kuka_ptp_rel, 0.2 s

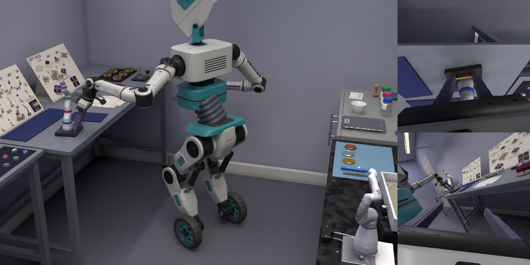R joints -18 43 -15 119 -59 51 -58, 304 -56 30, 17 98 -7, 81 -18 -56, 128. L joints 112 123 -106 107 70 -74 24, 273 675 40, 32 26 -91, -63 78 0, 49. Torso joints 267. Base. Camera -1940 1898 1041, 67 -63 -39, -69 -73 0

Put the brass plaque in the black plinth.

L: PTP_REL {A1 -0.01, A2 0.02, A3 -0.06, A4 -0.02, A5 0.00, A6 0.06, A7 -0.02}
L: GRIP(64.0)
